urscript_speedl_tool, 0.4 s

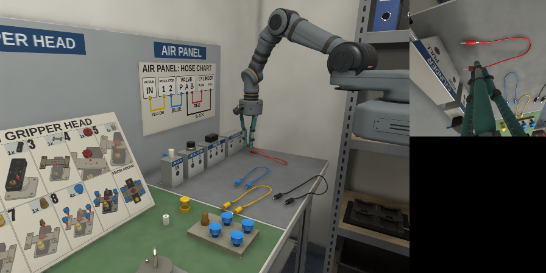R 196 333 1123, 0 100 0, 99 0 -11, 17. Base. Camera 394, 0 26 97, 100 0 0

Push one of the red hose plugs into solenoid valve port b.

speedl(in_tool([-0.176, -0.110, 0.005, 0.00, 0.00, -0.69]), a=5)
rq_move(255)
set_base([0.000, 0.000, 0.000])
